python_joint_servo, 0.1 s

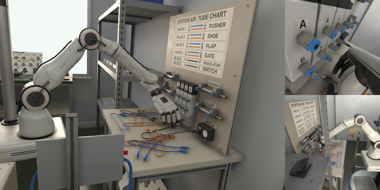R joints 0 35 90 -66 57 109, 755 -124 876, 28 2 -96, 8 -100 0, 17, tips 24 39 155, 24 94 157, 9 62 105, -14 57 93, -30 55 85. Torso joints 469. Base. Camera 74 -988 1311, 46 85 -24, 88 -46 8
arm.servo_j([-0.002, 0.608, 1.579, -1.153, 0.988, 1.905])
arm.gripper.move(0.017)
arm.move_thumb(0.024, 0.039, 0.155)
arm.move_index(0.024, 0.094, 0.157)
arm.move_middle(0.009, 0.062, 0.105)
arm.move_ring(-0.014, 0.057, 0.093)
arm.move_little(-0.030, 0.055, 0.085)
torso.move(0.469)
base.move(0.000, 0.000, 0.000)

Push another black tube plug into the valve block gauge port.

arm.servo_j([-0.002, 0.609, 1.584, -1.167, 0.984, 1.922])
arm.gripper.move(0.013)
arm.move_thumb(0.025, 0.043, 0.153)
arm.move_index(0.025, 0.091, 0.155)
arm.move_little(-0.030, 0.056, 0.084)
